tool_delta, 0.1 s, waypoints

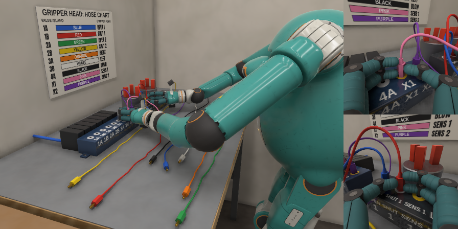R -118 323 1168, -99 4 -12, -12 -5 99, 7, tips 0 -13 129, 12 11 131, -12 11 131. L -180 323 1006, -65 5 76, 76 6 65, 8, tips 0 14 129, 12 -11 131, -12 -11 130. Base. Camera 391, 0 32 95, 100 1 0

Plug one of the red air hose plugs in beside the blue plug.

R503501483502500500508t500496500i500505500m500505500 L503499483500500500508t500504500i500495500m500495500 B500500500
